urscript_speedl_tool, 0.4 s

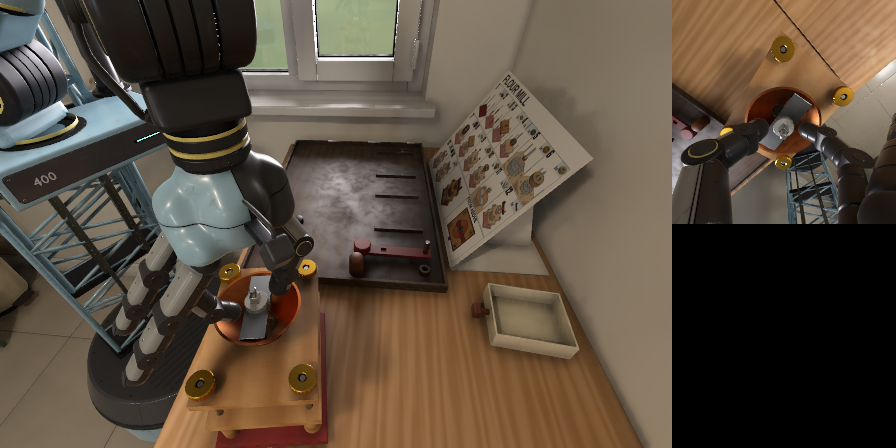R -103 301 225, -1 100 -2, -82 -2 -57, 37, tips 0 -31 176, 30 124 157, 0 29 178, -30 125 157. Camera 1364, -2 66 75, 100 3 0

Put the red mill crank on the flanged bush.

speedl(in_tool([0.000, -0.001, -0.053, 0.00, 0.00, 0.00]), a=5)
rq_move(193)
set_thumb([0.000, 0.000, 0.000])
set_index([0.000, 0.000, 0.000])
set_middle([0.000, 0.000, 0.000])
set_ring([0.000, 0.000, 0.000])
